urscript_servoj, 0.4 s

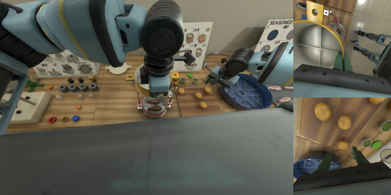R joints 124 70 -124 110 74 -69 -86, 453 -429 92, 14 -16 -98, 77 64 0, 63. L joints 119 5 -86 108 100 -92 11, 334 -53 254, 0 0 -100, -100 4 0, 4. Torso joints 456. Base. Head -6 60. Camera 149 -7 554, 49 -5 -87, -10 -99 0
servoj([2.1590, 1.2168, -2.1584, 1.9233, 1.2898, -1.2008, -1.4924]) # right
rq_move(108) # right
servoj([2.0769, 0.0877, -1.4928, 1.8870, 1.7389, -1.6128, 0.1988]) # left
rq_move(245) # left
set_torso([0.456])
set_base([0.000, 0.000, 0.0000])
set_head([-0.1010, 1.0512])

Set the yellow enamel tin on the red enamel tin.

servoj([2.0207, 0.0293, -1.5495, 1.8785, 1.6565, -1.5615, 0.2391]) # left
rq_move(254) # left
set_head([-0.0990, 1.0500])
